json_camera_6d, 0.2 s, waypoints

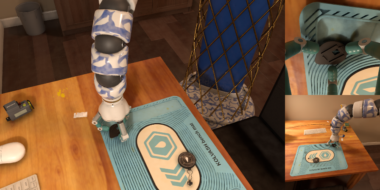R -83 115 823, 1 70 71, 100 1 -3, 47, tips 0 -32 133, 27 16 133, -28 16 133. Camera 671, -1 -70 -71
{"arm": {"position": [-0.083, 0.115, 0.823], "rotation": [0.028, -0.709, 0.704, 1.000, 0.014, -0.025], "gripper": 0.047, "thumb": [0.000, -0.032, 0.133], "index": [0.027, 0.016, 0.133], "middle": [-0.028, 0.016, 0.133]}}

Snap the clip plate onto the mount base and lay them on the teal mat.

{"arm": {"position": [-0.083, 0.115, 0.823], "rotation": [0.028, -0.710, 0.704, 1.000, 0.014, -0.025], "gripper": 0.028, "thumb": [0.000, -0.028, 0.133], "index": [0.023, 0.013, 0.133], "middle": [-0.024, 0.014, 0.133]}}
